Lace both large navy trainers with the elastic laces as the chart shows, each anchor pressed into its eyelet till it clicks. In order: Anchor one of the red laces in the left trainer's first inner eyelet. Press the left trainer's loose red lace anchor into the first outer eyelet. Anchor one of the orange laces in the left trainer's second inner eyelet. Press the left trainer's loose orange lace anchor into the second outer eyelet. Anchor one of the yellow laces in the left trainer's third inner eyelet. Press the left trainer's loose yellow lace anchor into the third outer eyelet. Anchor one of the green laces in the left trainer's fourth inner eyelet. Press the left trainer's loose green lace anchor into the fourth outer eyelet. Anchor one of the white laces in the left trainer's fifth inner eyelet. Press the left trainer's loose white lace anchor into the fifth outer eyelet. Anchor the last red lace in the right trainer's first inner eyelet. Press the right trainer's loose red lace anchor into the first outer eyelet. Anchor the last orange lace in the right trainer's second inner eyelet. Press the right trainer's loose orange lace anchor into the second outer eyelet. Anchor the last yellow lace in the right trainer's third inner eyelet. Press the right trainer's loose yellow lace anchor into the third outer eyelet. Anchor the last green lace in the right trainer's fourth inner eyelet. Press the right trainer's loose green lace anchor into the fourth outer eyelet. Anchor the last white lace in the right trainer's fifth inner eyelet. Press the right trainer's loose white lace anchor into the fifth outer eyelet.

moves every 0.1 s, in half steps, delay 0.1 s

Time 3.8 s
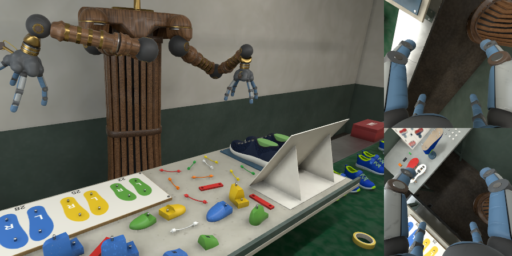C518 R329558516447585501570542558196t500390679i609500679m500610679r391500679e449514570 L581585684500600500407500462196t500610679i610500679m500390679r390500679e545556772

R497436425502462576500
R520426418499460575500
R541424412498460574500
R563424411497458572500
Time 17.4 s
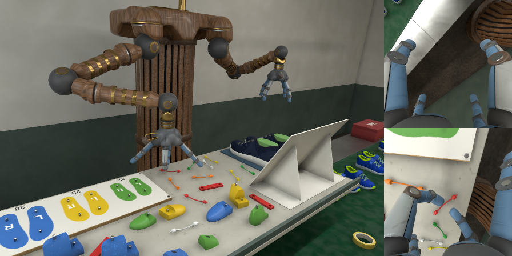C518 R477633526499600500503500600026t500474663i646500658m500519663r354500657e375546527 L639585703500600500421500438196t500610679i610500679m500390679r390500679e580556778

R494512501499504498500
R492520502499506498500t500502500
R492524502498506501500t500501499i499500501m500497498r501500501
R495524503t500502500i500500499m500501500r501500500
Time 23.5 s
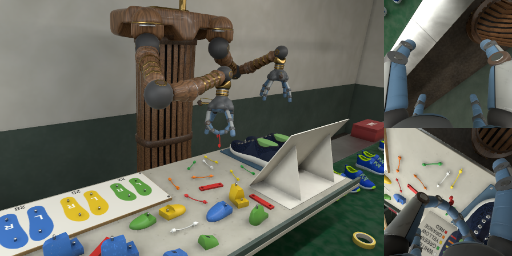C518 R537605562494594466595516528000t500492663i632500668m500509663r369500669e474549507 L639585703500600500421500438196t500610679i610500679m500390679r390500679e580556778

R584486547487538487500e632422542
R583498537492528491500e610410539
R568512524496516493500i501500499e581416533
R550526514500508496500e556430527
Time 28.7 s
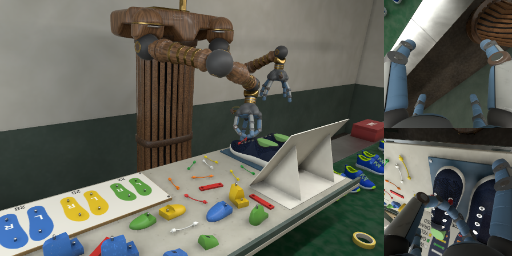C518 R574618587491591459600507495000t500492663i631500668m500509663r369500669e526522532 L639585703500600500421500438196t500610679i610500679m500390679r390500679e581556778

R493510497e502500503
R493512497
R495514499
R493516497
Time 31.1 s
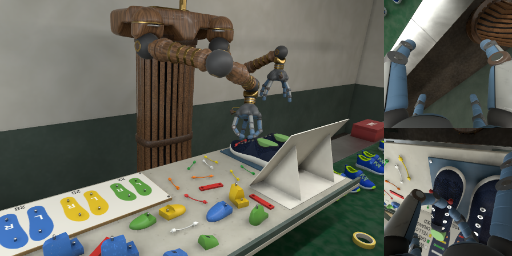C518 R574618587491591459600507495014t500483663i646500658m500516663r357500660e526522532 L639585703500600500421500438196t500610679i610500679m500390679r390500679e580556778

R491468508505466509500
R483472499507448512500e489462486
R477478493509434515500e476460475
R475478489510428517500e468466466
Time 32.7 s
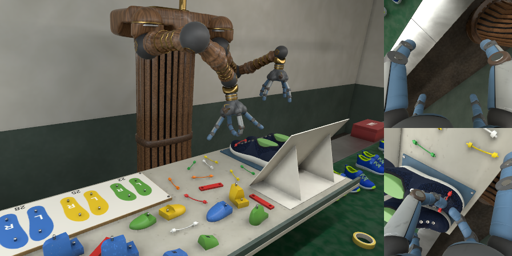C518 R560614582520597484468521592014t500483663i646500658m500516663r356500660e500499512 L639585703500600500421500438196t500610679i610500679m500390679r390500679e580556778

R490516499
R495506499500500500500
hold
hold
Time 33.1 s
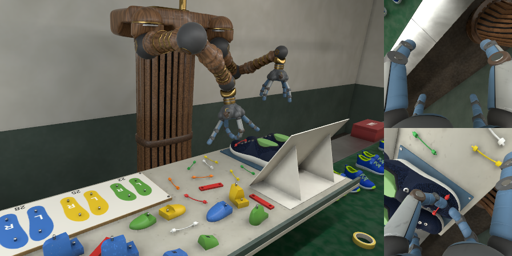C518 R558618581520597487459521589014t500483663i646500658m500516663r356500660e498500511 L639585703500600500421500438196t500610679i610500679m500390679r390500679e580556778

R497500499
R498504497505498501500
R500508493510498505500
R505514490516498507500
R509518488519496508500
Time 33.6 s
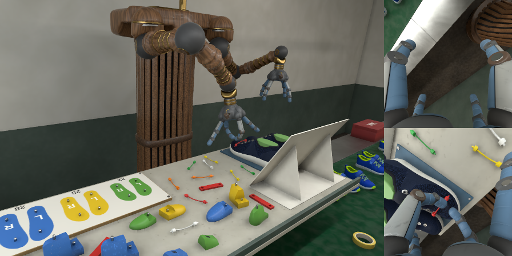C518 R558619580519598490458517589014t500483663i646500658m500516663r356500660e496501510 L639585703500600500421500438196t500610679i610500679m500390679r390500679e580556778

R505518490515496505500
R501516495508498502500
R499514498
R498512501
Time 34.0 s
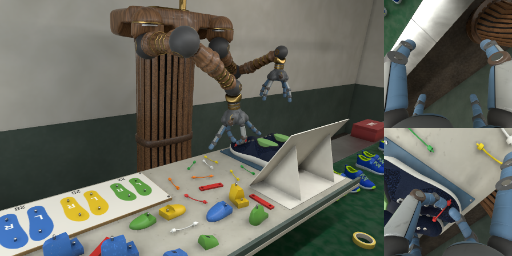C518 R560623579515599500455506589014t500483663i646500658m500516663r356500660e491504507 L639585703500600500421500438196t500610679i610500679m500390679r390500679e580556778

R498508501
R498506501
hold
hold
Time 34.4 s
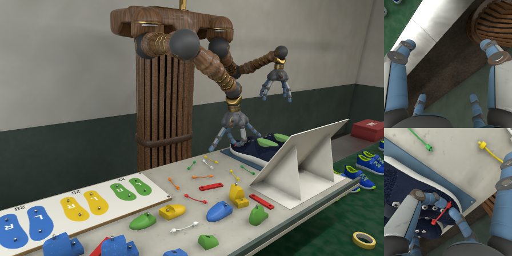C518 R560625579515599501455506589014t500484663i646500658m500516663r356500660e492506507 L639585703500600500421500438196t500610679i610500679m500390679r390500679e580556778

hold
Rt500503500m500498500r498500498
Rt500505500m500495500
hold
Rt500505500m500495500r497500497
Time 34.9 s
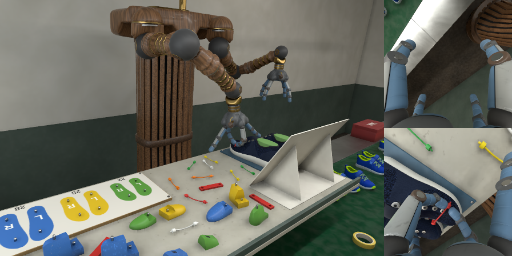C518 R560625579515599501455506589009t500486663i646500658m500515663r357500660e492506507 L639585703500600500421500438196t500610679i610500679m500390679r390500679e580556778

Rt500501499m500498498r497500497
Rt500502497i497500502m500495495r499500499
Ri495500505r502500501
Rt500504498i493500506m500495497r504500503
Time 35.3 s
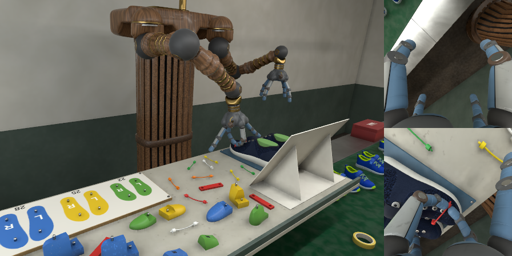C518 R560625579515599501455506589006t500488663i645500659m500513662r358500661e492506507 L639585703500600500421500438196t500610679i610500679m500390679r390500679e580556778

R497500499t500503499i492500506m499497499r504500503
Ri492500506m499496499
Rt500503498i493500505m499495497r499500499
Rt500504497i492500505m500494496r499500500
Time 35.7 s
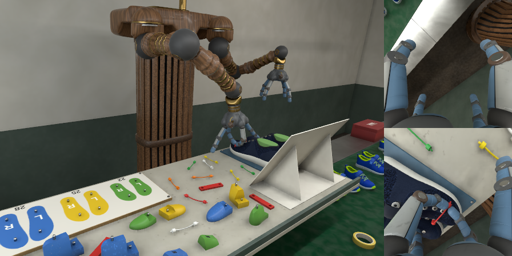C518 R560625579515599501455506589006t500488663i635500666m500513663r367500668e492506507 L639585703500600500421500438196t500610679i610500679m500390679r390500679e580556778

Ri492500505m500493496r501500500
Rt500505497i492500505m500492495r501500501
R497498499i492500505r505500503
R495492499502498499500i493500504r507500504
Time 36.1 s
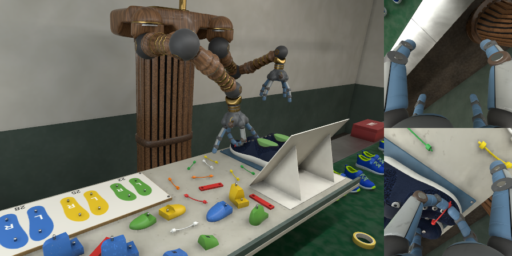C518 R560625579515599501455506589005t500488663i627500672m500513663r369500669e492506507 L639585703500600500421500438196t500610679i610500679m500390679r390500679e580556778

R495486499503492493500t500504497m499493496r505500503
R495482499505486485500t500503497i499500500m500496497r503500502
R493480500508482479500t500503498i502500498r501500500e448494480
R495480499509478476500i504500497r499500499
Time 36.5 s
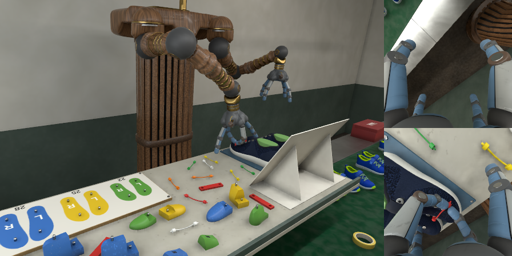C518 R560623579519598504451506587005t500488663i620500676m500513663r374500673e487505505 L639585703500600500421500438196t500610679i610500679m500390679r390500679e580556778

R502484503510478473500t500503497i503500498m500495496
R510490508510482470500t500504497i500500501m500494496r502500501
R512494509510484470500i496500502m500493495r505500502
R512496509511486472500t500505497i494500503r506500503
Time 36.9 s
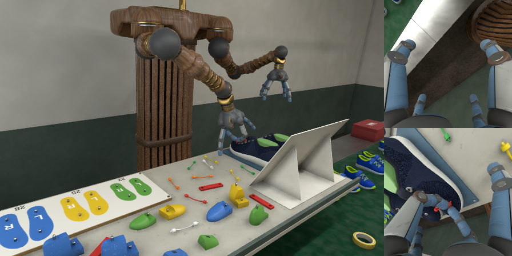C518 R562619580537592515439511579005t500488663i623500673m500513663r375500672e474507500 L639585703500600500421500438196t500610679i610500679m500390679r390500679e580556778

R510498508508490481500i496500502r506500503
R504500507504496491500i497500501r505500502
Rt500504497
R499502503t500502497i501500500m499496497r499500500
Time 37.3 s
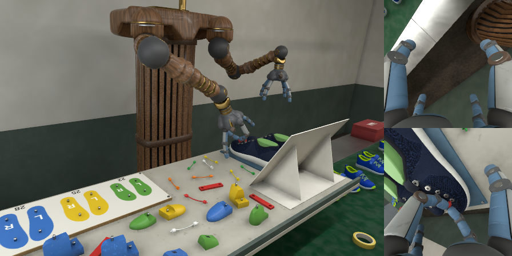C518 R565619582547585523435516575005t500489663i618500676m500513663r382500676e466514498 L639585703500600500421500438196t500610679i610500679m500390679r390500679e580556778

R498500501t500502498i507500497r493500497
Ri509500495m500497498r491500495
Ri509500495r491500495
Ri507500496r493500496
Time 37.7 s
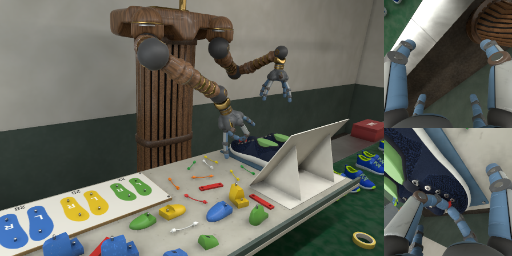C518 R565619582548585523436516575005t500488663i622500674m500513663r378500674e466515498 L639585703500600500421500438196t500610679i610500679m500390679r390500679e580556778

R495498499
R492498498i503500498r497500498
R491498496
hold
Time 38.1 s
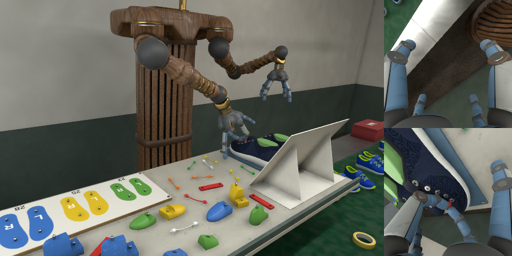C518 R565619582548585523436516575005t500488663i629500670m500513663r371500670e465514498 L639585703500600500421500438196t500610679i610500679m500390679r390500679e580556778

R497502499
R497504499
R497504499
R496504498
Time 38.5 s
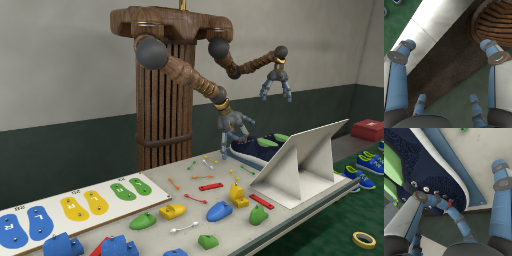C518 R564619581548585523436516575005t500488663i630500669m500513663r370500669e464514498 L639585703500600500421500438196t500610679i610500679m500390679r390500679e580556778

R497504499
hold
R496502498
R493502497
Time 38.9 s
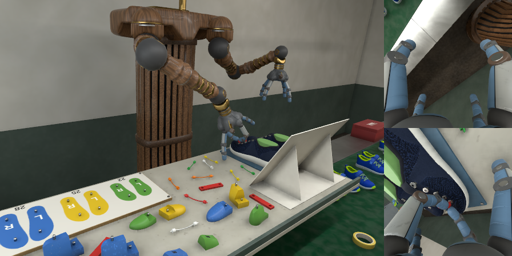C518 R564620581548585523436516575005t500488663i631500669m499513663r370500669e464515498 L639585703500600500421500438196t500610679i610500679m500390679r390500679e580556778

R493502497
R493500497i499500501m501496497r501500501
R493500497t500503498i498500501r502500501
R495502499m501496498
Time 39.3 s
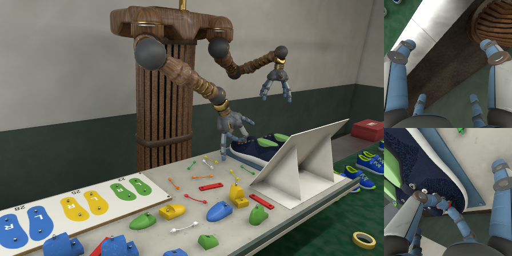C518 R563620580548585523436516575005t500488663i630500669m499513663r370500669e463515498 L639585703500600500421500438196t500610679i610500679m500390679r390500679e580556778

R495502499t500502498i499500500m501497498r501500500
Ri502500499r498500499
hold
Rt500502499r498500499
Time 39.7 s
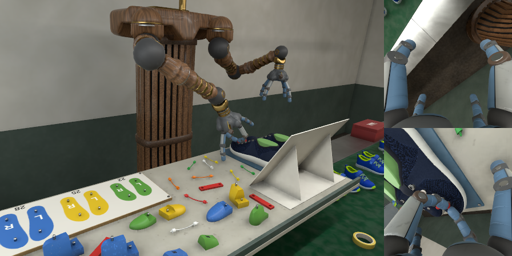C518 R563621580548585523436516575005t500488662i629500670m500513663r371500670e462515498 L639585703500600500421500438196t500610679i610500679m500390679r390500679e580556778

hold
Rt500504497i501500499m501493496r499500499
Rt500508494i499500501m501488491r501500501
Rt500511492i494500503m501484488r505500503
